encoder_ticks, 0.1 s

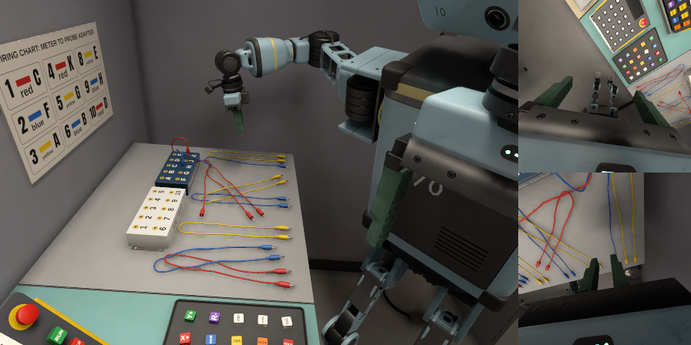R joints 91 125 -86 105 101 -93 25, 109 -642 162, -16 16 -97, -71 -71 0, 22. L joints 126 21 -76 76 -75 114 -119, 486 116 416, 0 -1 -100, 0 -100 1, 110. Torso joints 486. Base. Camera 696 134 587, -56 -63 -53, -77 63 7
3078,3472,1074,3243,3202,995,2327,22,3480,2287,1183,2917,1199,3349,697,110,486,0,0,2048

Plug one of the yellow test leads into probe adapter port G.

3057,3481,1015,3200,3229,955,2259,22,3479,2287,1183,2917,1199,3349,696,110,486,0,0,2048
